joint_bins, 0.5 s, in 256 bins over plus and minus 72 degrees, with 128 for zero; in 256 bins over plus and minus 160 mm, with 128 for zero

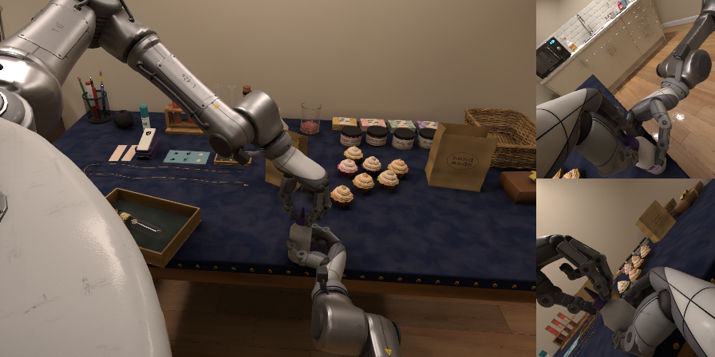R joints 28 12 -48 78 -137 2 -108, 567 211 56, 3 100 -8, 100 -3 0, 37, tips 14 23 134, 25 76 135, 7 77 135, -11 77 131. L joints 86 74 -111 124 66 -17 20, 569 207 114, 2 -3 -100, -51 86 -4, 18, tips 15 -28 134, 26 -61 136, 7 -63 135, -11 -46 60. Torso joints 680. Camera 78 -228 631, 56 62 -55, 75 -66 2

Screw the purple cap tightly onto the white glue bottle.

128 128 128 128 128 128 128 56 128 128 128 128 128 128 128 128 128 128 128 128 135 123 132 119 202 122 47 7 128 128 128 128 128 128 128 128 128 128 128 128 129
